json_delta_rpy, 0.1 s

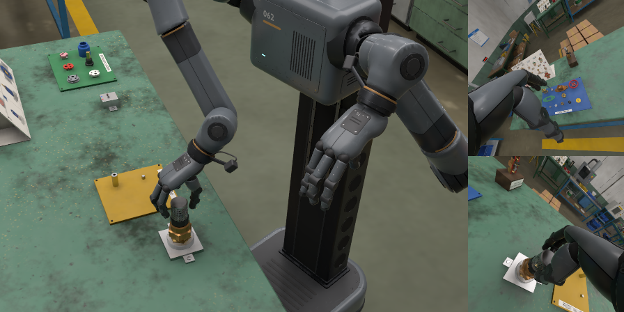R 499 30 122, 0 0 -100, 92 -38 0, 48, tips 17 14 124, 26 79 125, 6 78 124, -13 42 59. L 452 405 430, 0 0 -100, -100 0 0, 96, tips 17 13 122, 29 -106 123, 6 -107 125, -18 -107 121. Base. Camera 1122 857 1106, -54 -56 -63, -73 68 2

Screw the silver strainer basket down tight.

{"right": {"position": {"x": -1.0, "y": -0.1, "z": 0.3}, "rotation": {"roll": 0.3, "pitch": 0.1, "yaw": 11.2}, "grip": 0.55, "ring": {"ring_x": 0.1, "ring_y": -0.9, "ring_z": 2.6}}}
